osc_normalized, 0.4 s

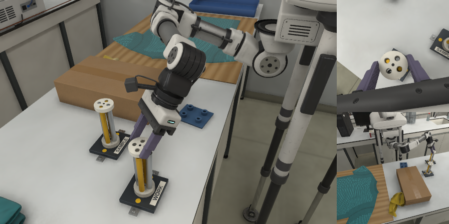R 489 476 184, 37 37 -85, 71 -71 0, 57. Base. Camera 262 884 634, 28 -74 -61, -94 -35 -1

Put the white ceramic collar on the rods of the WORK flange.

[-0.002, 0.003, 0.020, 0.011, 0.001, 0.000, 0.13, 0.000, 0.000, 0.000]
